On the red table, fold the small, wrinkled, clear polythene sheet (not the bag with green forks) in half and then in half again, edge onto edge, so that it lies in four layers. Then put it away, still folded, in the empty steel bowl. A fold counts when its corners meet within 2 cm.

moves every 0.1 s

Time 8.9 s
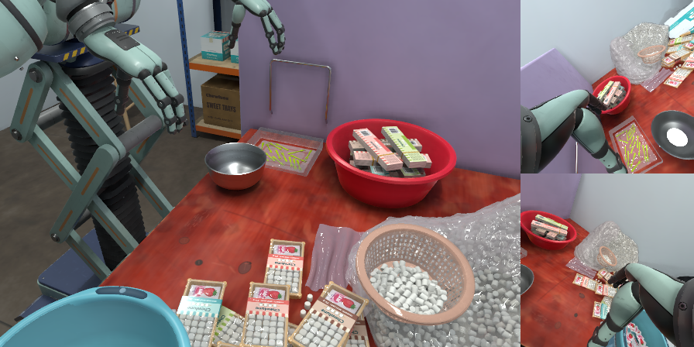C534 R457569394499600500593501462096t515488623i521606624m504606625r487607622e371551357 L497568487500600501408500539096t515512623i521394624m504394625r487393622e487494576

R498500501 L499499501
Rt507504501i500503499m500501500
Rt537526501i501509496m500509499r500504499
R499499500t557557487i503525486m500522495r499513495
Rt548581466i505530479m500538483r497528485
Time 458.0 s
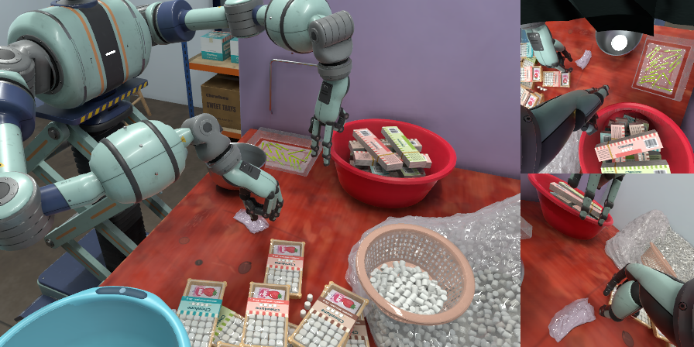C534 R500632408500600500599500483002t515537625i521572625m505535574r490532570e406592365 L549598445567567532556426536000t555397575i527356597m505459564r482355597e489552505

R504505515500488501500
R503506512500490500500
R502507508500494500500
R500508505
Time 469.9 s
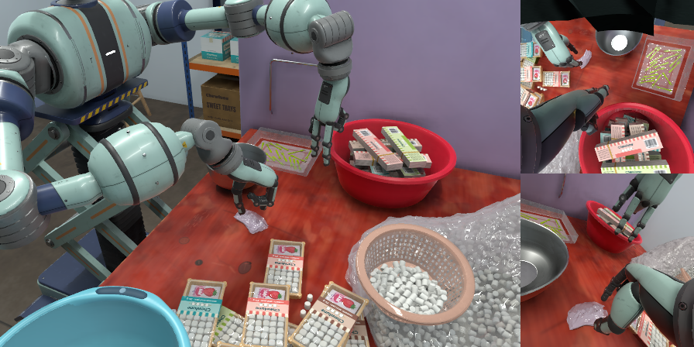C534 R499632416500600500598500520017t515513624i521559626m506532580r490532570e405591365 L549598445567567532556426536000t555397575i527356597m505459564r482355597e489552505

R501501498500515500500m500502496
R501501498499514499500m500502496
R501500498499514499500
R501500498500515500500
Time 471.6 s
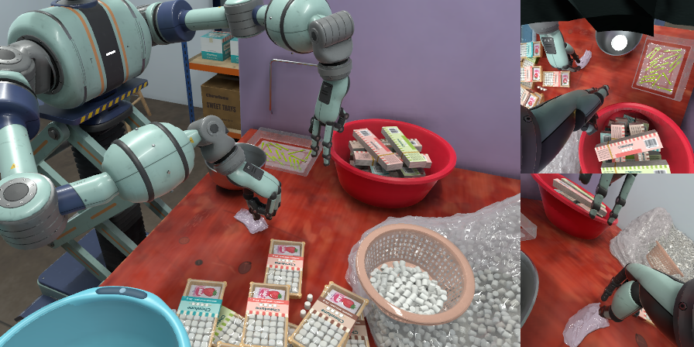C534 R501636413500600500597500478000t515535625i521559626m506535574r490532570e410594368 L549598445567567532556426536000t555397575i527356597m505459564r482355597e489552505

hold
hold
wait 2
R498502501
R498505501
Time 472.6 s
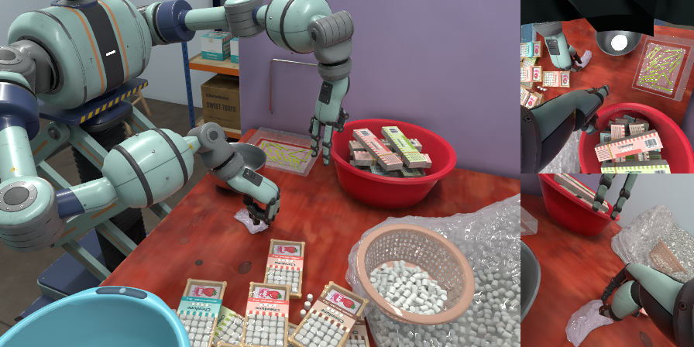C534 R501640413500600500597500478000t515537625i521559626m506535574r490532570e409596368 L549598445567567532556426536000t555397575i527356597m505459564r482355597e489552505

R499503501
R499502501
R499502500
hold
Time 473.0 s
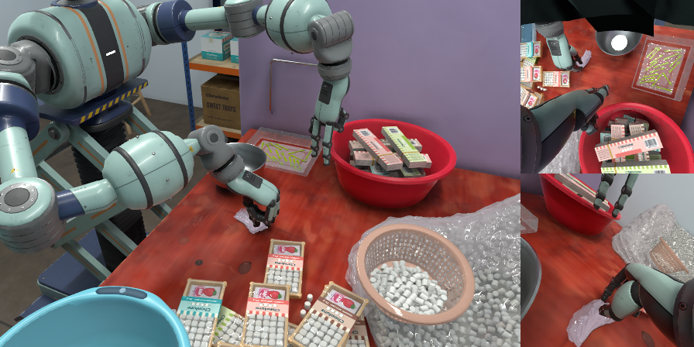C534 R501641413500600500597500478000t515537625i521559626m506535574r490532570e409596368 L549598445567567532556426536000t555397575i527356597m505459564r482355597e489552505

R498501500
R499500501
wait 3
R499500500
R499501500
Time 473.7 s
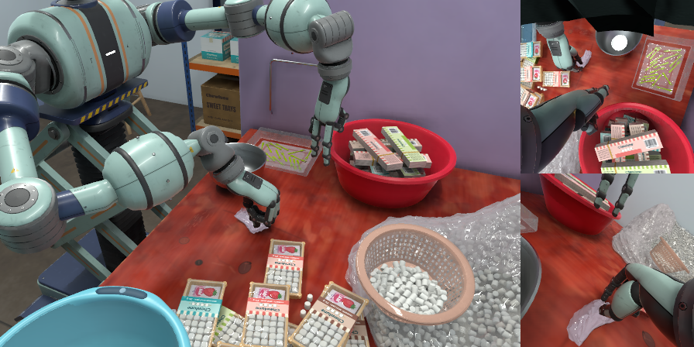C534 R501641413500600500597500478000t515537625i521559626m506535574r490532570e409596368 L549598445567567532556426536000t555397575i527356597m505459564r482355597e489552505

hold
R498502501
hold
Rt500499499
R499501500t500498499
R499501500t500497499
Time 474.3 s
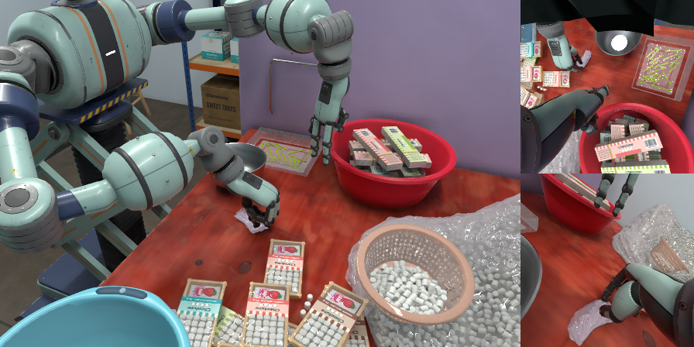C534 R501641413500600500597500478000t515537624i521559625m506535574r490532570e409597368 L549598445567567532556426536000t555397575i527356597m505459564r482355597e489552505

Rt500498500
Rt500500501i499501500
hold
Ri499502500
R499502500i500501500
hold
Ri501499500
hold
Rt500500501
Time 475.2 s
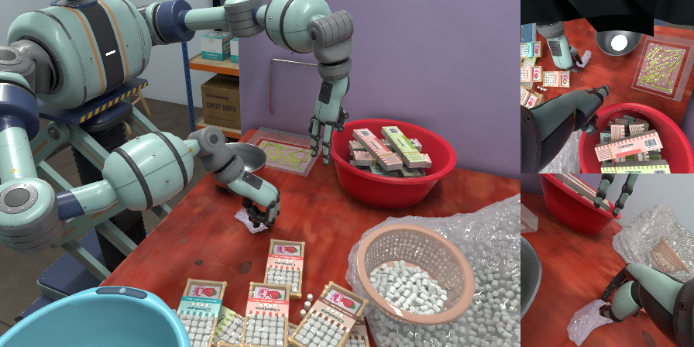C534 R501641413500600500597500478000t515537624i521560625m506535574r490532570e409597368 L549598445567567532556426536000t555397575i527356597m505459564r482355597e489552505

hold
Ri500492499
hold
Rt500500499
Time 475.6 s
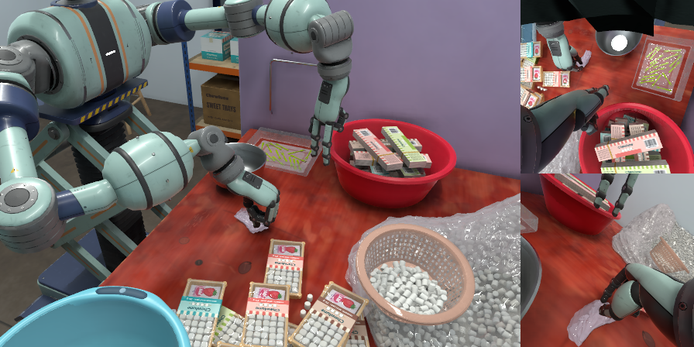C534 R501641413500600500597500478000t515537625i521554625m506535574r490532570e409596368 L549598445567567532556426536000t555397575i527356597m505459564r482355597e489552505

Rt500499498
Rt500499497
hold
Rt500499500
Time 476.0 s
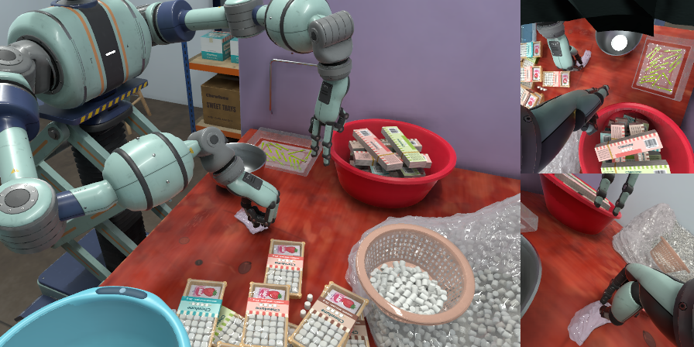C534 R501642413500600500597500478000t515537623i521552624m506535574r490532570e409597368 L549598445567567532556426536000t555397575i527356597m505459564r482355597e489552505

Rt500500502
hold
Rt500501502
Rt500500502
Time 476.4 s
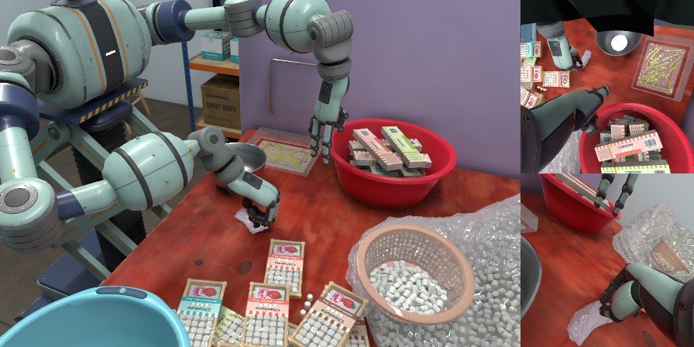C534 R501641413500600500597500478000t515537624i521551624m506535574r490532570e409597368 L549598445567567532556426536000t555397575i527356597m505459564r482355597e489552505

hold
Rt500499501
Rt500498500
Rt500497499i499507501
Rt500497498
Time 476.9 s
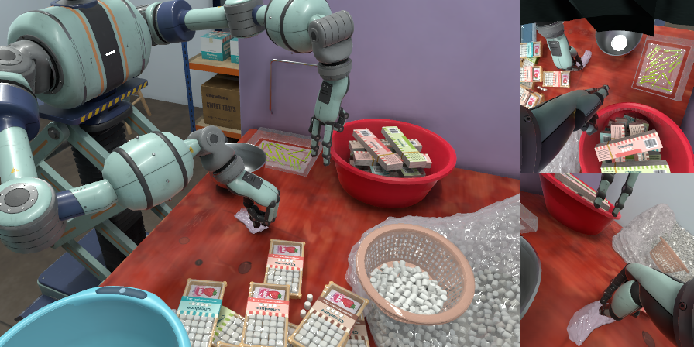C534 R501641413500600500597500478000t515537625i521553625m506535574r490532570e409597368 L549598445567567532556426536000t555397575i527356597m505459564r482355597e489552505

Rt500496497i500507500
Ri500508500
Rt500499500i501508500
Rt500502502i501510501
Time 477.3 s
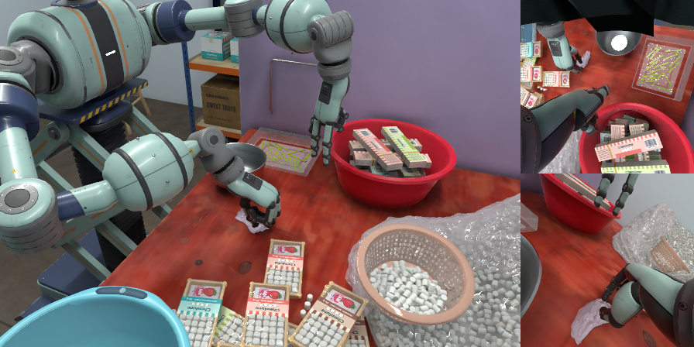C534 R501642413500600500597500478000t515534622i521561624m506535574r490532570e408597368 L549598445567567532556426536000t555397575i527356597m505459564r482355597e489552505

Ri501512501
Rt500502502i500507502
Rt500503502i500499501
Rt500503501i499495500
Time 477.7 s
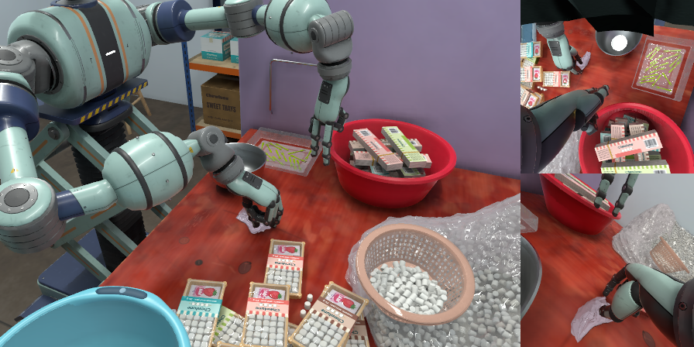C534 R501641413500600500597500478001t515536625i521571626m506535574r490532570e409597368 L549598445567567532556426536000t555397575i527356597m505459564r482355597e489552505

Rt501503500i500496499
Rt501503499
Rt501501498i500499500
Rt500495499
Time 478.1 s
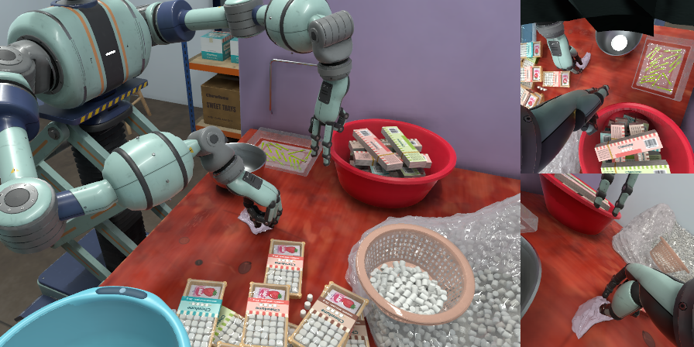C534 R501641413500600500597500478000t515539624i521566625m506535574r490532570e409597368 L549598445567567532556426536000t555397575i527356597m505459564r482355597e489552505

Rt499491499
Rt500494500
Rt500500501
Rt500503501
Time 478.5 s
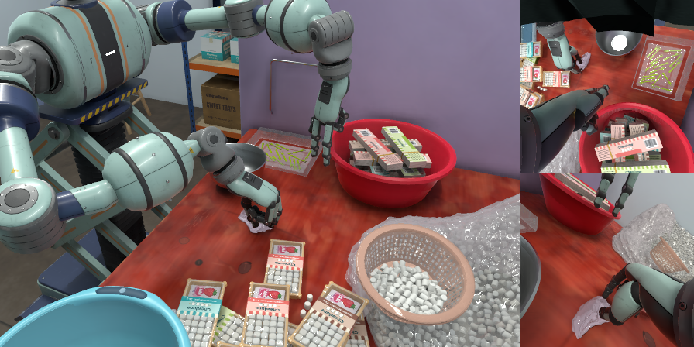C534 R501641413501600500597499478001t515534624i521566625m506535574r490532570e409597368 L549598445567567532556426536000t555397575i527356597m505459564r482355597e489552505

hold
Rt500504500
Rt501504500
Rt501504500
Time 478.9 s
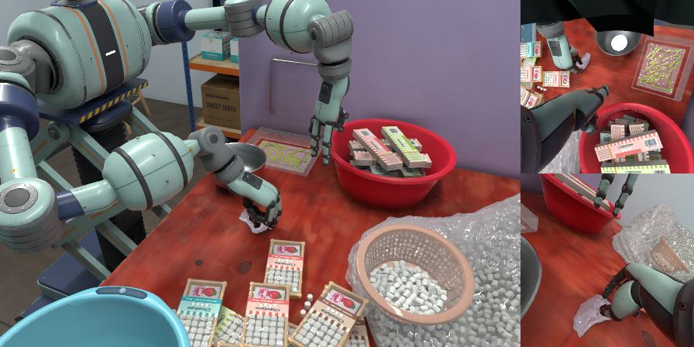C534 R501641413500600500597500478000t515538624i521566625m506535574r490532570e409597368 L549598445567567532556426536000t555397575i527356597m505459564r482355597e489552505

Rt501502500
Rt501499500
Rt501496500
Rt501493500
Rt500494501
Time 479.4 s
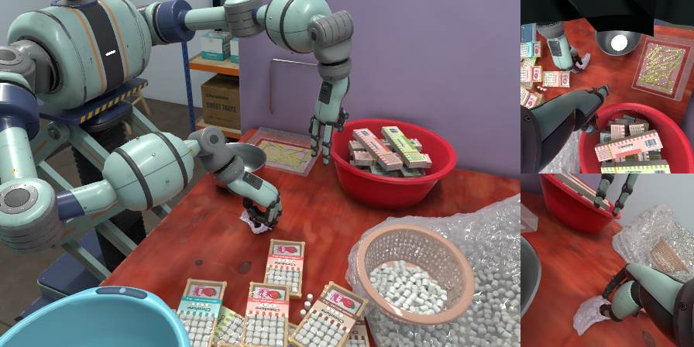C534 R501641413500600500597500478000t516538624i521566625m506535574r490532570e409597368 L549598445567567532556426536000t555397575i527356597m505459564r482355597e489552505

Rt499498501
Ri500501500
Rt499497500i500494500
Rt499499500i500492500
hold
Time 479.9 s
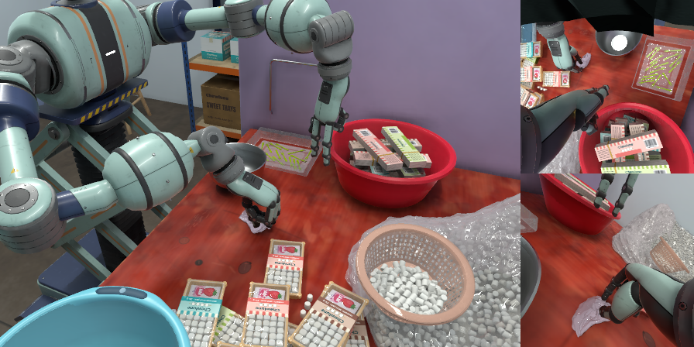C534 R501641413501600500597500478000t515536624i521560626m506535574r490532570e409597368 L549598445567567532556426536000t555397575i527356597m505459564r482355597e489552505

Ri500493499
Ri500493499
Rt500500501i500498500
Ri500502500
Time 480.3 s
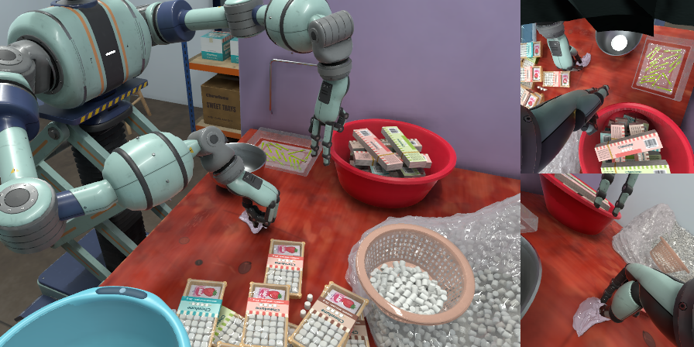C534 R501641413500600500597500478000t515537624i521554625m506535574r490532570e409597368 L549598445567567532556426536000t555397575i527356597m505459564r482355597e489552505

Ri500504500
Rt500499501
Rt500498501
hold
Rt499497500
Rt499496499
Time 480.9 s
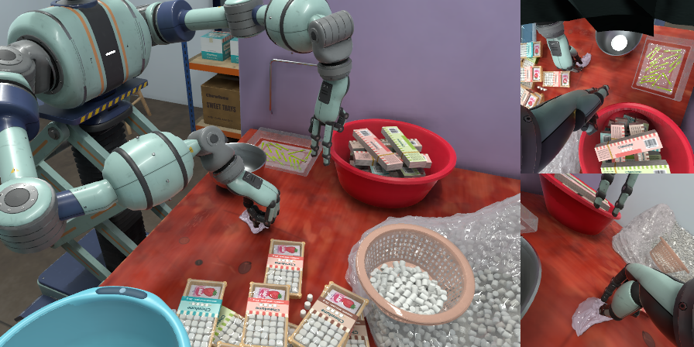C534 R501641413500600500597500478000t515537625i521558625m506535574r490532570e409597368 L549598445567567532556426536000t555397575i527356597m505459564r482355597e489552505

Rt499496498
R499503500500500502500
R499502501501500504500t499499500
R499502501501500506500t500501501i500501501
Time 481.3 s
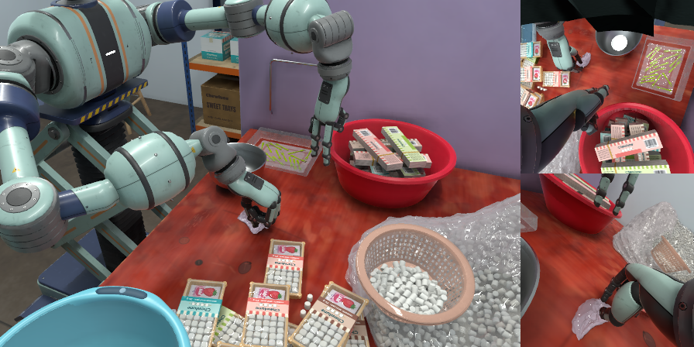C534 R501641413498600501597502478000t514534623i521557625m506535574r490532570e409596369 L549598445567567532556426536000t555397575i527356597m505459564r482355597e489552505

R499502501501500506500t501502501
hold
Ri500502502
Ri500504502
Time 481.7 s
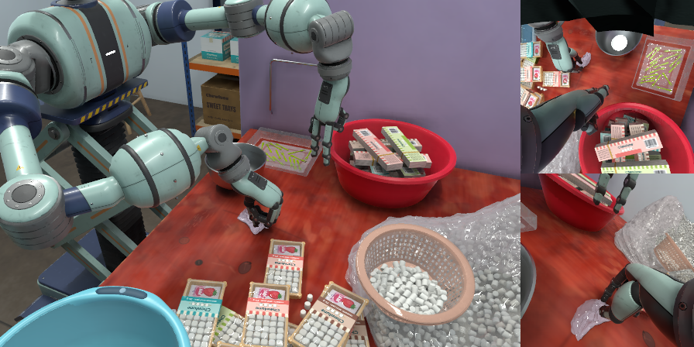C534 R501641413493600502597507477000t515536624i521557625m506535574r490532570e411596369 L549598445567567532556426536000t555397575i527356597m505459564r482355597e489552505

Rt500501500
Ri501506500
Ri501499499
Ri501494497
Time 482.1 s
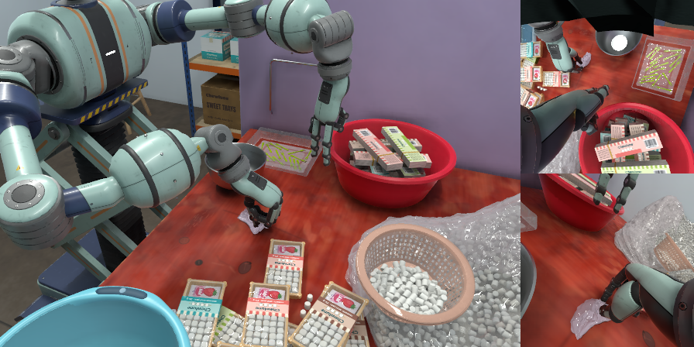C534 R501641413493600502597507477000t515537624i521556625m506535574r490532570e411596369 L549598445567567532556426536000t555397575i527356597m505459564r482355597e489552505

Ri500489497
hold
Ri499499500
Ri499501501
Ri499502501
hold
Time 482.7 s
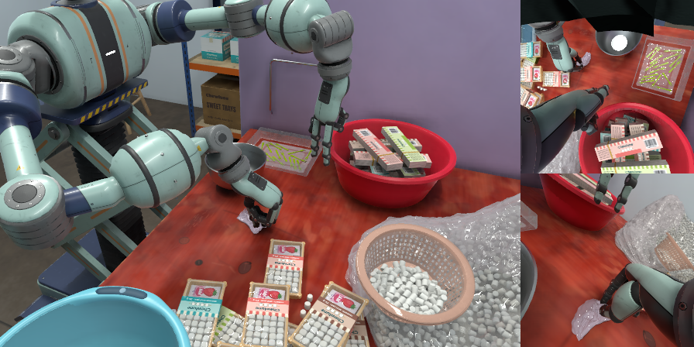C534 R501642413493600502597508478000t515537624i521551624m506535574r490532570e411596369 L549598445567567532556426536000t555397575i527356597m505459564r482355597e489552505

Ri500501500
hold
hold
Rt501504500i500496498
hold
Rt501505500
Rt501504499
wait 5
R499500500
R499499500
R499497500
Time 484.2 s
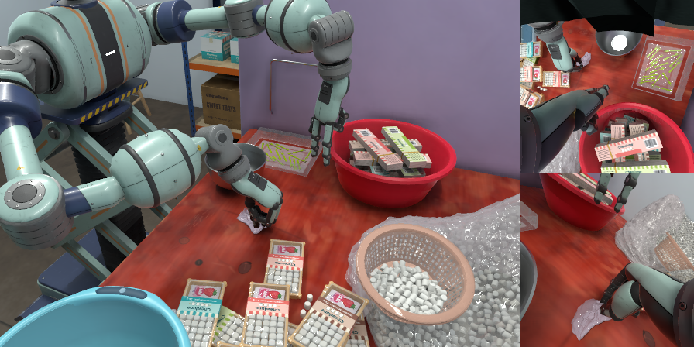C534 R501641413492600502597508478000t515538624i521551623m506535574r490532570e411596369 L549598445567567532556426536000t555397575i527356597m505459564r482355597e489552505

R499496500
R499496501
hold
hold
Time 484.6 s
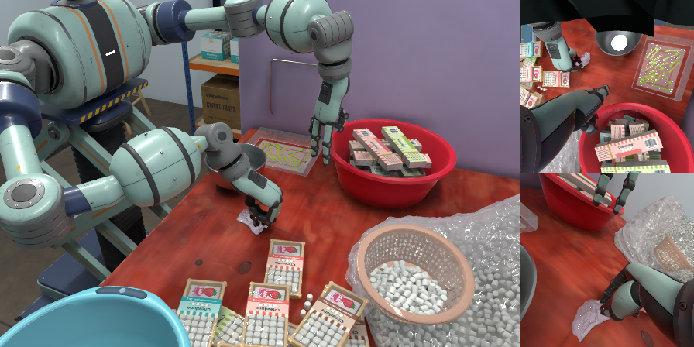C534 R501640413493600502597508478000t515538624i521551623m506535574r490532570e411595369 L549598445567567532556426536000t555397575i527356597m505459564r482355597e489552505

hold
Rt500488500i500505502
hold
hold
hold
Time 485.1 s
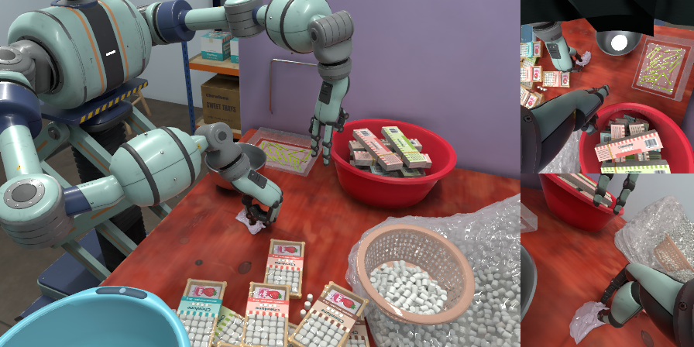C534 R501640413493600502597508478002t515528625i521555625m506535574r490532570e411595369 L549598445567567532556426536000t555397575i527356597m505459564r482355597e489552505

Rt500499500
hold
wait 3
R499497500
R499494500
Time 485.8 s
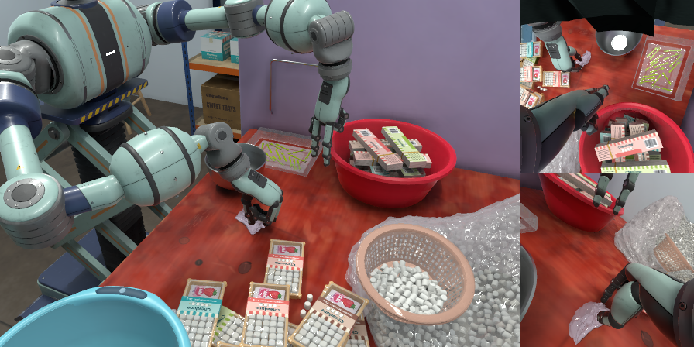C534 R501640413493600502597508478004t515526625i521556625m506535574r490532570e411595369 L549598445567567532556426536000t555397575i527356597m505459564r482355597e489552505

R498492501
R498491501
R499490500
R499488500
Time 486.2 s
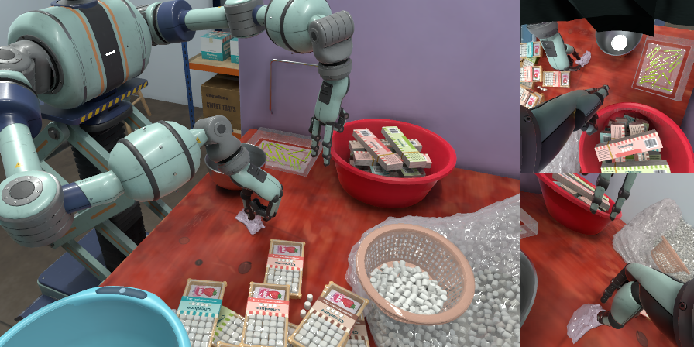C534 R501636413492600502597508478004t515526625i521556625m506535574r490532570e412594369 L549598445567567532556426536000t555397575i527356597m505459564r482355597e489552505

R499486501
R499486501
R499491501
hold
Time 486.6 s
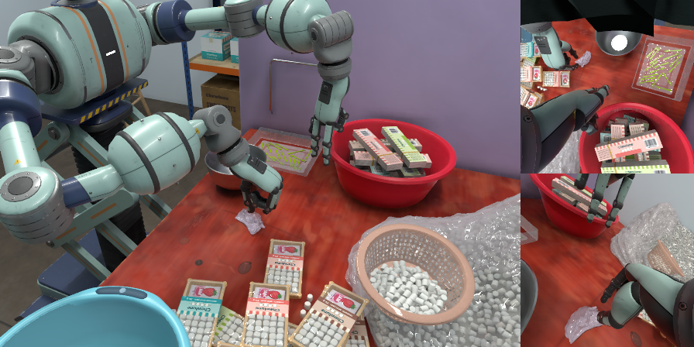C534 R501632413493600502597508478004t515526625i521556625m506535574r490532570e412592369 L549598445567567532556426536000t555397575i527356597m505459564r482355597e489552505

hold
hold
Ri500507500
hold
Ri500507500
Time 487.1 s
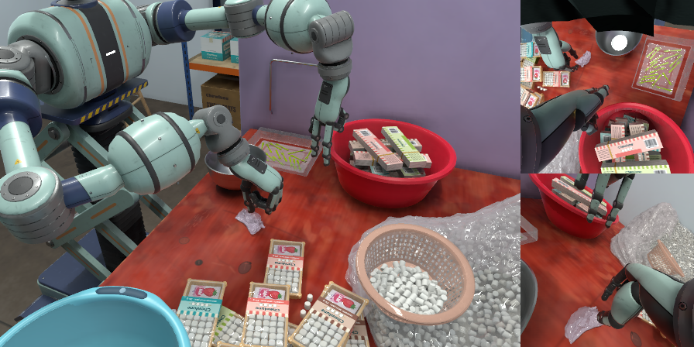C534 R501632413493600502597508478007t515526625i521561625m506535574r490532570e412592369 L549598445567567532556426536000t555397575i527356597m505459564r482355597e489552505

Ri500505500
hold
hold
hold
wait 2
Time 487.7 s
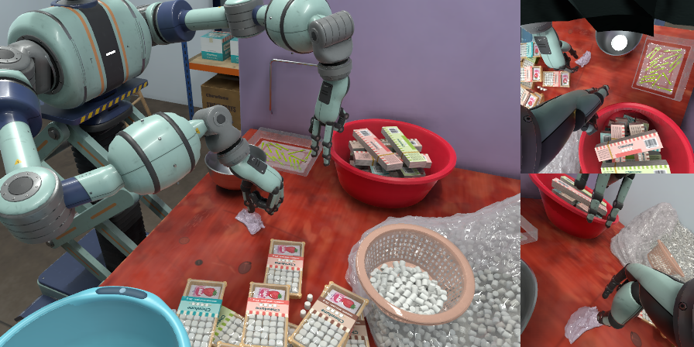C534 R501632413493600502597508478009t515526625i521566625m506535574r490532570e412592369 L549598445567567532556426536000t555397575i527356597m505459564r482355597e489552505

R496499501500506499500e505499503
R492499501499512499500
R491499502499515498500
R491499503499515498500
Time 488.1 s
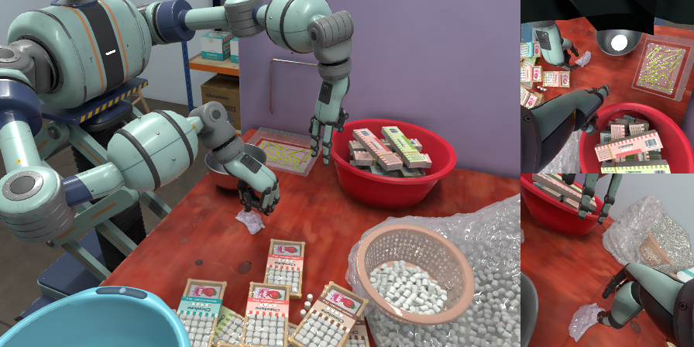C534 R499632413494600502593506464009t515526625i521566625m506535574r490532570e413592369 L549598445567567532556426536000t555397575i527356597m505459564r482355597e489552505

R491499503499515499500
R491499502499515499500
R491500503499515498500
R491500503499515498500
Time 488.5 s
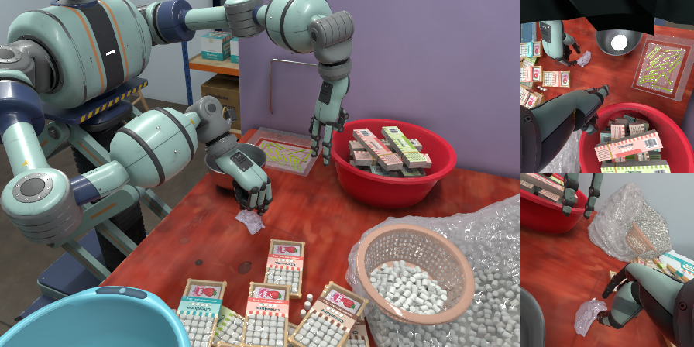C534 R495632414498600502581503442009t515526625i521566625m506535574r490532570e415594371 L549598445567567532556426536000t555397575i527356597m505459564r482355597e489552505

R490501503499515499500
R491502503498515499500
R491504503498515498500
R492505503498514498500
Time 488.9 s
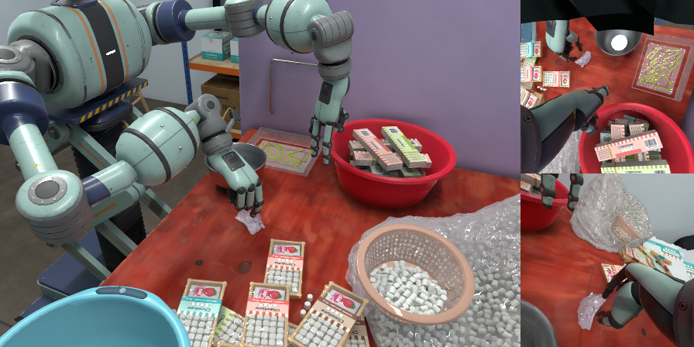C534 R492634415501600500566499425009t515526625i521566625m506535574r490532570e417596374 L549598445567567532556426536000t555397575i527356597m505459564r482355597e489552505

R494504503499508499500e507503506
R498501501499503500500
R499499500
hold
hold
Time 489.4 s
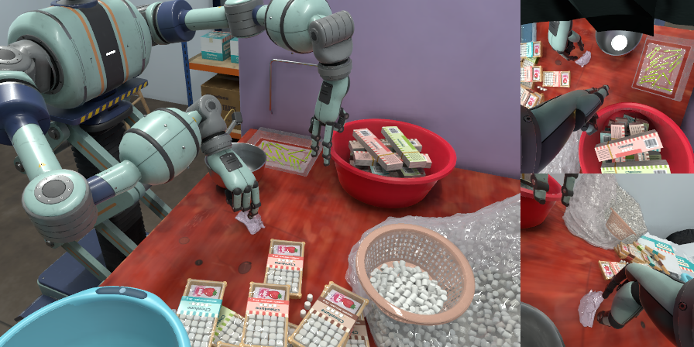C534 R491634415501600498562498422009t515526625i521566625m506535574r490532570e419597375 L549598445567567532556426536000t555397575i527356597m505459564r482355597e489552505

R499502501
R499505501
R499507502
R500506502
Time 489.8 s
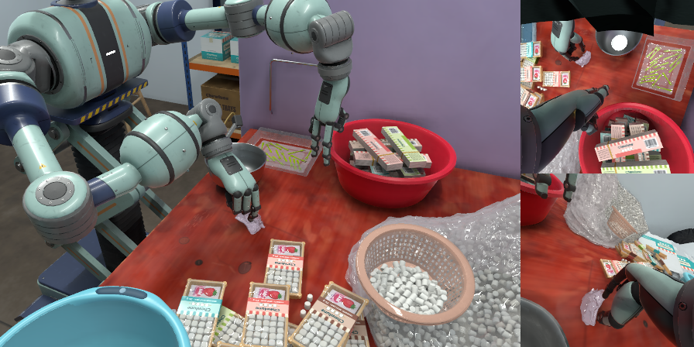C534 R491636416501600498562498422009t515526625i521566625m506535574r490532570e419598375 L549598445567567532556426536000t555397575i527356597m505459564r482355597e489552505

R501504502
R501503501
R501503501
R501503502
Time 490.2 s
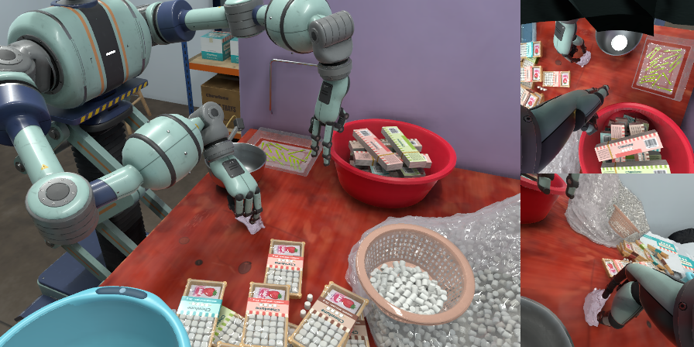C534 R492639416501600498562498422009t515526625i521566625m506535574r490532570e419599376 L549598445567567532556426536000t555397575i527356597m505459564r482355597e489552505

R501502502
R501502502
R501502502
R500503501
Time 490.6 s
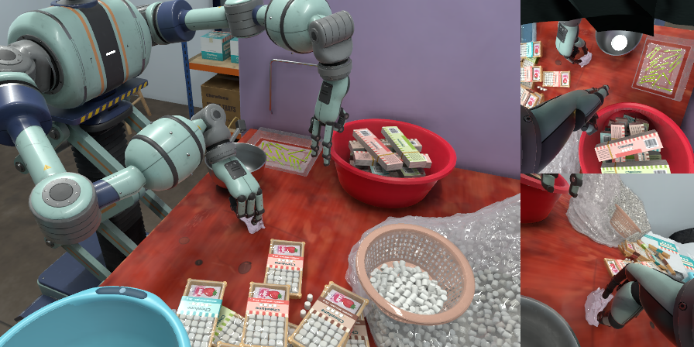C534 R493640417501600498562498422009t515526625i521566625m506535574r490532570e420600376 L549598445567567532556426536000t555397575i527356597m505459564r482355597e489552505

R500502501
R500502501
R500502501
hold
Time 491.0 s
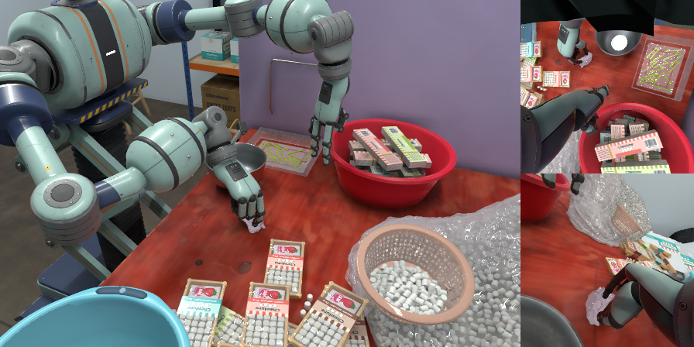C534 R493641417501600498562498422009t515526624i521566625m506535574r490532570e420600377 L549598445567567532556426536000t555397575i527356597m505459564r482355597e489552505

R499500501
hold
hold
R499501500
hold
hold
Rt501500500i500507500
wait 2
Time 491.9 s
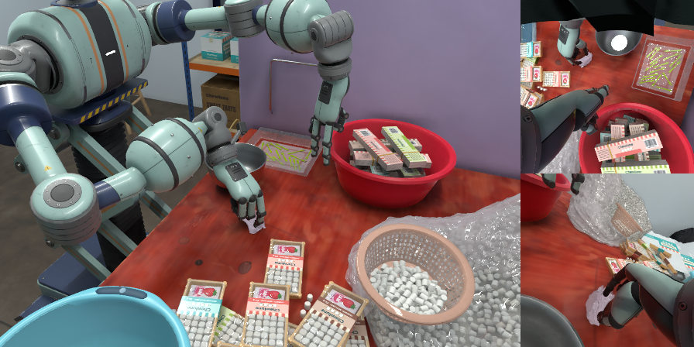C534 R493641417501600499562498422012t515526624i521572625m506535574r490532570e420600377 L549598445567567532556426536000t555397575i527356597m505459564r482355597e489552505

Rt502500500
hold
Rt501500500
hold
hold
Rt499500500
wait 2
R499499501
R499496500
R499494500
R499492500
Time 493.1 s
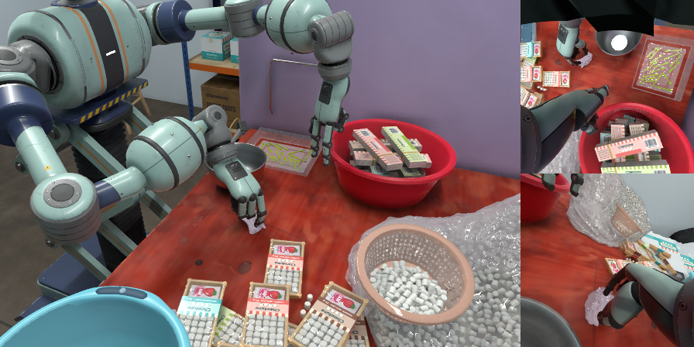C534 R493640417501600498562498422012t515527624i521573625m506535574r490532570e420600377 L549598445567567532556426536000t555397575i527356597m505459564r482355597e489552505

R499491501
R499499500
hold
hold
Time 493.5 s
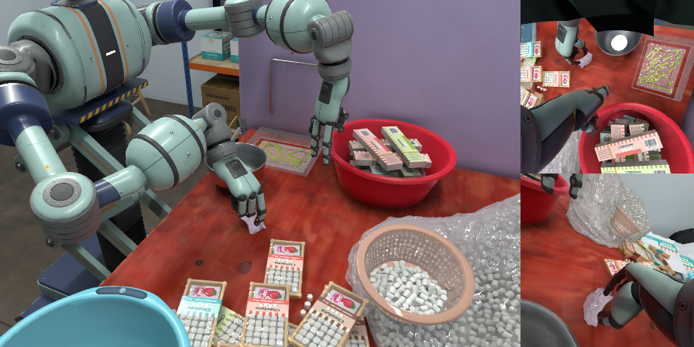C534 R493639417501600498562498422012t515526624i521573625m506535574r490532570e420600377 L549598445567567532556426536000t555397575i527356597m505459564r482355597e489552505

hold
hold
R492484498
R487471496
R490477497
